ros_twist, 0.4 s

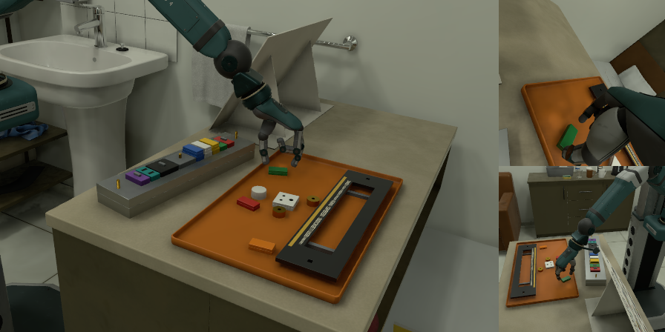R 293 -632 37, -7 -3 -100, 42 -91 0, 28, tips 15 17 125, 15 77 126, 6 43 74. Base. Camera -609 -1000 475, 81 40 -43, 47 -88 6

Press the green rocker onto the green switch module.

twist: {linear: {x: 0.000, y: 0.001, z: -0.024}, angular: {x: 0.00, y: 0.01, z: -0.01}}
gripper: {position: 0.029}
thumb: {thumb_x: 0.000, thumb_y: 0.000, thumb_z: 0.000}
index: {index_x: 0.000, index_y: 0.000, index_z: 0.000}
middle: {middle_x: 0.000, middle_y: 0.000, middle_z: 0.000}
cmd_vel: {linear: {x: 0.000, y: 0.000}, angular: {z: 0.000}}
